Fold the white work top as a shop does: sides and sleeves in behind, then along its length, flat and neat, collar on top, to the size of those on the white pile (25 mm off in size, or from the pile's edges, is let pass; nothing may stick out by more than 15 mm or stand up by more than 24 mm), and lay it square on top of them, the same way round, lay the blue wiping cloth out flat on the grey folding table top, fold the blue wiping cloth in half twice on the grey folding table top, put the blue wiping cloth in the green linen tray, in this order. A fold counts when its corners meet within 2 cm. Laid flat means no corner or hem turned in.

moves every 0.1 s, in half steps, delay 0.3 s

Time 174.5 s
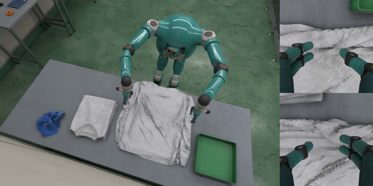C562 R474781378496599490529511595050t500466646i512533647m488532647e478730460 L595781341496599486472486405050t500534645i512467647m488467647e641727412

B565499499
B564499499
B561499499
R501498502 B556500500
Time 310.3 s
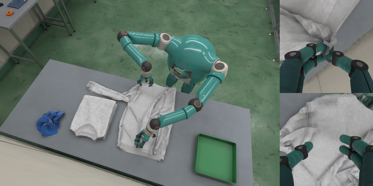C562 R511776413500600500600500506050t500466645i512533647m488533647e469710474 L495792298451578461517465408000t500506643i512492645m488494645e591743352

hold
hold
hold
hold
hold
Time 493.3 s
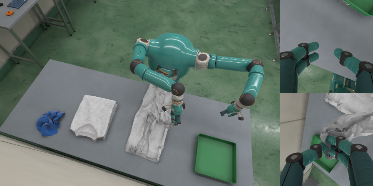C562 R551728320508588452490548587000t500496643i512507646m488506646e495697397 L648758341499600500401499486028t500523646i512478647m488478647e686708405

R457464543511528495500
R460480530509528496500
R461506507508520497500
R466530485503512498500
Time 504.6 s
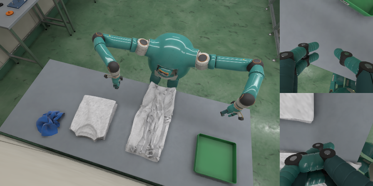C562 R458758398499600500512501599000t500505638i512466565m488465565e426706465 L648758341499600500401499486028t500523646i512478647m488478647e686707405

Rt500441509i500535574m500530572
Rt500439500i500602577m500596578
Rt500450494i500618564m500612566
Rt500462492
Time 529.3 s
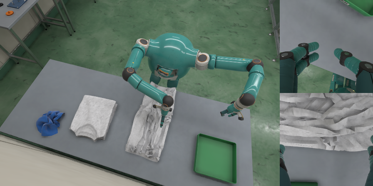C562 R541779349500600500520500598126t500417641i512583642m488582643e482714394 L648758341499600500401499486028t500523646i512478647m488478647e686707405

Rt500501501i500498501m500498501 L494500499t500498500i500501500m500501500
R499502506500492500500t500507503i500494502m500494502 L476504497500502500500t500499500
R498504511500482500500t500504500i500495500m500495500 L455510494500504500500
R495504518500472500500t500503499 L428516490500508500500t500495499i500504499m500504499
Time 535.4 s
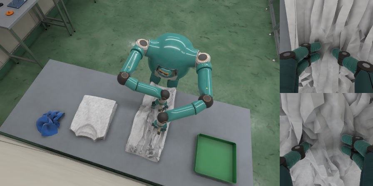C562 R538801372495600501402494521062t500458645i512537647m488537646e472727395 L536801330501600500404501529022t500520645i512481646m488480647e605733355

R509500499t500496500i500506500m500506500 L506500498t500507500i500493500m500493500
R509500499 L506500498t500504500i500496500m500496500
R508500497t500493500i500506500m500506500 L508500497t500507500i500493500m500493500
R506500498t500496500i500504500m500504500 L508500497t500503500i500496500m500496500
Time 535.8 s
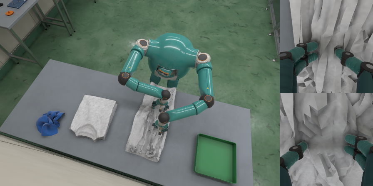C562 R539801372495600501402494521072t500455645i512543647m488543647e474727395 L537801330501600500404501529034t500526645i512475646m488475647e607733355

R506500498t500494500i500506500m500506500 L508500497t500507500i500493500m500493500
R506500498t500494500 L506500498t500505500
R506500498
Rt500496500 L502500499
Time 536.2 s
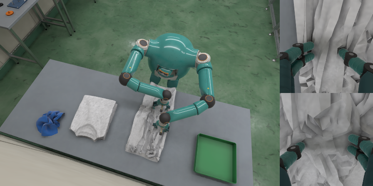C562 R541801372494600501402494521083t500449646i512549647m488549647e475727394 L539801329501600500404501529047t500533645i512468647m488469647e608733355

hold
hold
Rt500498499
hold
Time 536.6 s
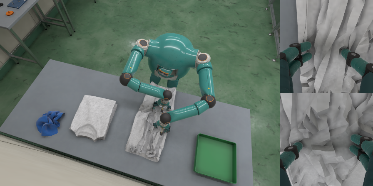C562 R542801371494600501402494521092t500445646i512553647m488553647e476727394 L540801329501600500404500529056t500537645i512464647m488464647e609733355

R500494500t500499499e501488502 L500494500
R498480501 L500480500
R496464501 L503464501
R491454504t500501501 L509452503
R479446505t500504501i500499500m500499500 L522446504t500498500i500502500m500502500
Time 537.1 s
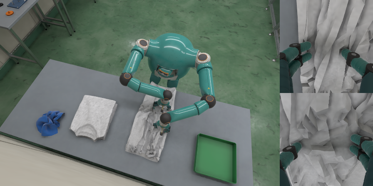C562 R542801371495600501402495521093t500443645i512553647m488553647e476727394 L540801329501600500404501529057t500537645i512464647m488464647e609733355

R461450510t500509501i500495500m500495500 L543450507500498500500t500494499i500505499m500505499
R444458516t500506500 L563456511501496502500t500499500i500501500m500501500
R430466521499502498500i500495500m500495500 L579464514501494502500t500495500i500504500m500504500
R422470524501504497500t500507500i500495500m500495500 L591470516500494500500t500498500i500502500m500502500
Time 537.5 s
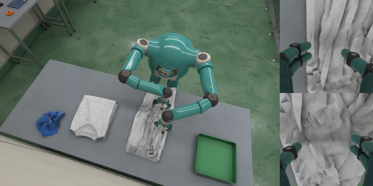C562 R540791372495600501402495521092t500444645i512553647m488553647e473721396 L542791329500600500404501529056t500537645i512464647m488464647e612728355

R416472525i500495500m500495500 L593472517502494499500t500497500m500503500
R414474527500502500500t500508500i500495500m500495500 L593472517502494499500t500493499i500506499m500506499
R414474527500504500500t500507500i500495500m500495500e431480566 L595474516502494499500t500500501i500500501m500501500
R413472525502504499500t500507500i500489500m500489500 L595472516t500496500i500503500m500503500e585476537
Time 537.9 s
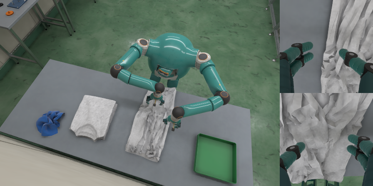C562 R526783376496600500403496523079t500451646i512547647m488547647e459716404 L558783332499600499403500525047t500532645i512468646m488468647e629723356

R413470525502502499500t500504500i500495500m500495500 L596472517502496499500t500499501i500501501
R415466524499502498500t500505500i500490500m500490500 L594468514500494500500t500495500i500505500m500504500
R414478527502504499500t500505500i500495500m500495500 L596482517502494499500t500497500i500505500m500504500
R413472525t500511500i500489500m500489500 L595472516500494500500t500495500i500505500m500504500
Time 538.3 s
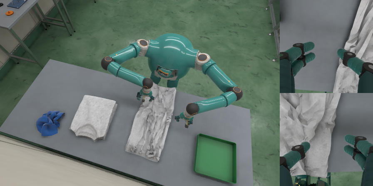C562 R507778382497600501403497525062t500461646i512540647m488540647e444712418 L579778336500600500402500522042t500529645i512470646m488471646e649719363

R413472525500502500500t500504499i500497499m500497499 L595472516502494499500t500497500i500505500m500504500
R414472527499502498500t500502500i500498500m500498500 L596472517502494499500t500495499
R414474527500504500500t500505500i500495500m500495500 L596472517502494499500t500497500
R422476524502504499500t500508500i500492500m500492500 L588476516t500497500i500504500m500504500
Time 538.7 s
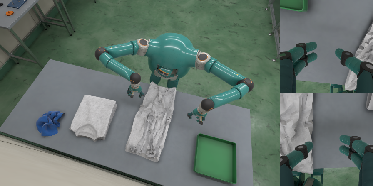C562 R488771387498600500404498527046t500468646i512531647m488531647e433710436 L599771340499600500401499517032t500525646i512475647m488476646e666714375

R437480518t500505499i500496499m500496499 L567480510499496498500t500497499i500503499m500502499
R459486511t500502500i500498500m500498500 L543486507t500499500i500502500m500501500
R482494505t500504500i500496500m500496500 Lt500497499i500502499m500502500
L504500499502500499500t500492498i500506499m500506499
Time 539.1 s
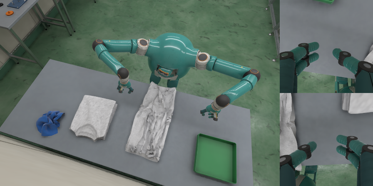C562 R470765392500600500404500529033t500475646i512525647m488525646e427709453 L619765344500600500401499513024t500520645i512479647m488479646e678710390

Ri500496500m500496500 Lt500501500i500500501m500499500
Rt500504499i500497499 Lt500503501i500499501m500500501
Rt500501500i500498500
R502500499t500499500i500500501 Lt500503501m500499501
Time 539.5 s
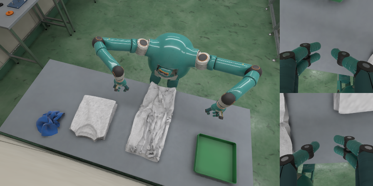C562 R465763394500600500404500529024t500479645i512521646m488521646e426709457 L625764345500600500401500512016t500516644i512483646m488482646e681709394

R506504494496506498500 L490504499499494503500i500499500
R512508489493514497500t500497500i500502500m500502500 L477508501496488505500t500503500i500497500m500498500
R522512485489524495500 L461512502494480509500t500502500
R528514481488530493500t500497501i500503500m500503501 L452514504493474512500t500503500i500497500m500497500
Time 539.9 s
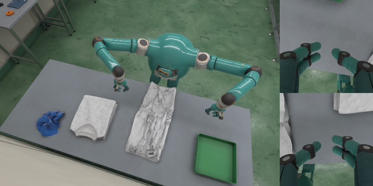C562 R465763394500600500404500529020t500481645i512518646m488519646e426709457 L625764345500600500401500512020t500519645i512482647m488482647e681709394

R530516477488534493500m500502500 L445516504492470513500
R532516476487534492500t500497500i500503500m500503500 L445518504492470513500t500503500i500497500m500497500
R533516478486534493500 L445518504492470513500
R533516478486534493500t500498500i500503500m500503500e504498488 L446516505492470513500t500503500i500497500m500497500
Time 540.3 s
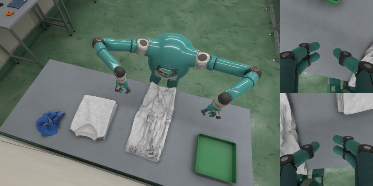C562 R469766390502600493410505544025t500478645i512520647m488521646e426709456 L617766345495600496400495498025t500522645i512479647m488479647e680710392

R533516478486534493500t500498500i500503500m500503500 L446516505492470513500i500497500e486500483
R533516478486532493500t500497500i500504500m500503500 L446516505492470513500t500503500i500497500m500497500
R533516478486532493500t500497500m500503500 L445514504492470513500i500497500m500497500
R533518478487534492500t500497500i500503500m500503500 L446518505493470514500t500503500i500497500m500497500
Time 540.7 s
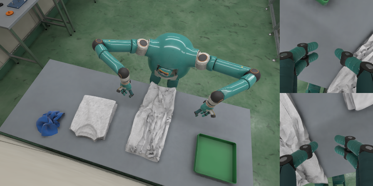C562 R476769385505598483425515564031t500475645i512523647m488524646e427710453 L605770345488598488404485477031t500525645i512476647m488476647e678712388

R533516478487534492500t500497500 L445516504493470514500t500503500m500497500
R532516476486534493500t500497500i500503500m500503500 L446516505492470513500t500503500i500497500m500497500
R532518476486534493500t500497500 L446518505492470513500t500503500m500497500
R532518476486534493500t500497500i500503500m500503500 L446518505492470513500t500503500i500497500m500497500
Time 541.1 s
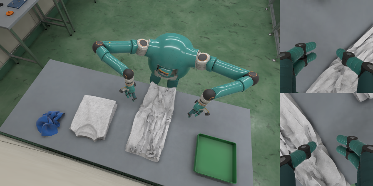C562 R484773380504596472444526579038t500472646i512527647m488527647e428711448 L593773346482596479413474457038t500528645i512473647m488473647e674712383

R533516478487534492500i500503500m500503500 L446518505492470513500i500497500
R533516478488534493500t500497500i500503500m500503500 L444518506492470513500t500503500i500497500m500497500
R532516476487534495500i500503500m500503500 L443516505492470513500i500497500e445518458
R532516476486534493500t500497500i500503500m500503500 L443516505492470513500t500503500i500497500m500497500
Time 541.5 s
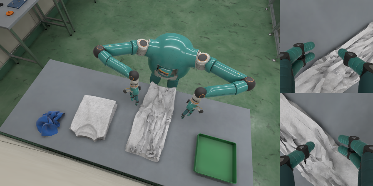C562 R491777375501592461466537587045t500468646i512530647m488530647e430714440 L581777347479593468428464441045t500532645i512470647m488470647e667716375

R533518478486534493500t500497500i500503500m500503500 L445516504492468513500t500503500i500497500m500497500
R533520478487534492500t500497500i500503500m500503500 L446520505493468512500t500503500i500497500m500497500
R534516475486534493500t500497500i500503500m500503500e537520444 L446516505492470513500t500503500i500497500m500497500
R532516476487534495500t500497500i500503500m500503500 L446516505492472513500t500503500i500497500m500497500
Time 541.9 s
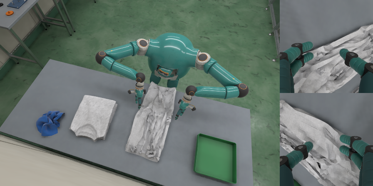C562 R498780370495588453491546588051t500466645i512533647m488533647e434717430 L569780347479588458446454430051t500534645i512467647m488467647e655720366

R528512481489528495500 L455514504493476512500e435520479
R520510487492520496500 L465510502496482508500
R510506493495510496500 L481504501498490504500
R504502499497504499500
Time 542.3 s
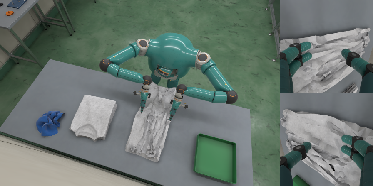C562 R505784364486584447515555582057t500462645i512537647m488537647e442722417 L557784348481584449467446423057t500538645i512463647m488464647e640727358

hold
hold
hold
B495500500
